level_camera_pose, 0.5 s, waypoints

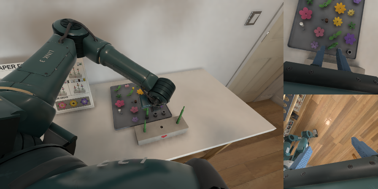R 575 207 -139, 0 100 0, 90 0 -44, 110. L 34 399 341, -13 87 48, 97 1 25, 32. Base. Head 26 44. Camera 1356, 0 70 72, 100 0 0
R644552215500600500590500456110 L508600335487587548597501525032 B500500500 E500500

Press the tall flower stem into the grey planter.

L508603337487587548597500525032
